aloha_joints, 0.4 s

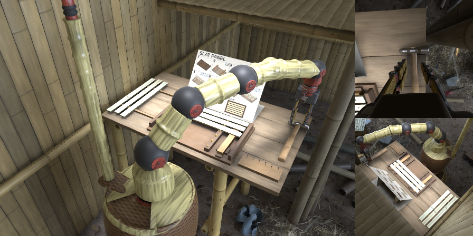R joints 29 42 30 32 0 76 -28, 719 -382 852, -1 1 -100, -2 -100 -1, 42. Torso joints 69. Base. Camera -522 -485 1713, 66 44 -61, 54 -84 -2
[0.509, 0.726, 0.532, 0.561, 0.005, 1.328, -0.494, 0.32, 0.069, 0.000, 0.000, 0.000]

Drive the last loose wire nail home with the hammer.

[0.508, 0.721, 0.534, 0.565, 0.005, 1.326, -0.493, 0.32, 0.069, 0.000, 0.000, 0.000]
